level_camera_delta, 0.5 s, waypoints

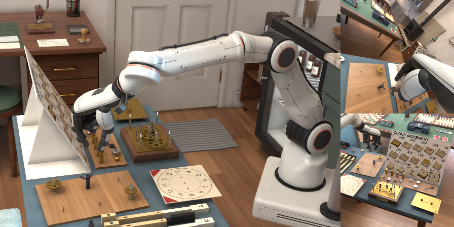R -164 756 1295, 0 99 13, -95 -4 31, 10, tips 21 44 177, 22 89 178, 9 62 105, -14 57 94, -31 55 84. Base. Camera 913, 3 45 89, 100 -7 0

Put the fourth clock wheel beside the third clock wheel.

R404558467502490501501t500500500i500499500m500500500l500500500 B500500500
